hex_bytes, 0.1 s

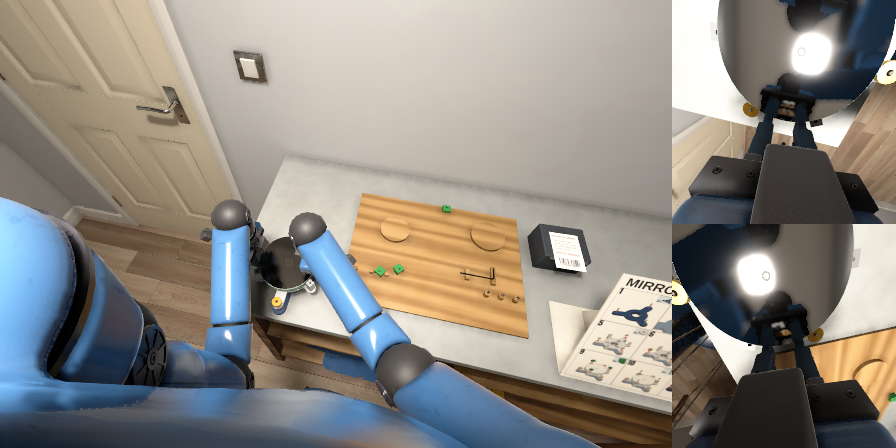R -43 771 372, 7 99 10, 21 -11 97, 30. L -216 771 409, 2 99 12, -21 12 -97, 30. Base. Camera 851, 0 83 55, 100 0 0

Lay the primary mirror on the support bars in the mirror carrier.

80080080F800800800AF1801804811800800800AE0800800800
